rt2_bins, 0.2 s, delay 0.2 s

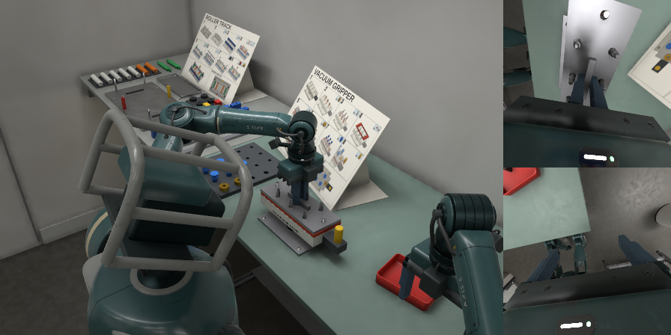R 376 -282 199, 0 0 -100, 0 -100 0, 110. L 490 195 98, 0 0 -100, 100 0 0, 12. Base. Camera -160 -534 821, 48 69 -54, 82 -57 -1

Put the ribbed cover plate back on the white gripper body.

0 128 128 128 128 128 128 0 129 127 128 128 128 126 255 128 128 128
